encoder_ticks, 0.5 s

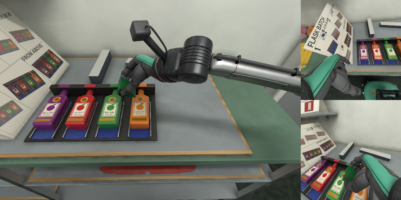R joints 90 43 -78 123 51 -53 97, 479 65 138, -1 66 -75, 99 9 6, 44, tips 15 17 124, 21 76 125, 4 76 126, -13 76 122, -28 73 110. L joints 89 121 -53 127 -63 83 -136, 307 386 213, -15 -47 -87, -88 -35 33, 59, tips 15 3 125, 15 -96 126, 6 -44 74, -10 -40 66, -21 -39 59. Torso joints 211. Base. Head -1 35. Camera 159 -2 392, 71 -2 -71, -2 -100 0
3072,2534,1155,3446,2628,1440,3155,44,15,17,124,21,76,125,4,76,126,-13,76,122,-28,73,110,3065,3430,1441,3491,1329,2992,496,59,15,3,125,15,-96,126,6,-44,74,-10,-40,66,-21,-39,59,211,0,0,2048,2035,2451

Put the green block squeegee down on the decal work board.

3115,2667,1145,3400,2859,1490,2794,29,17,47,116,21,58,122,4,68,124,-12,71,121,-27,72,109,3064,3430,1437,3493,1327,2989,496,59,15,3,125,15,-97,126,6,-44,74,-10,-40,66,-21,-39,59,213,0,0,2048,2036,2451
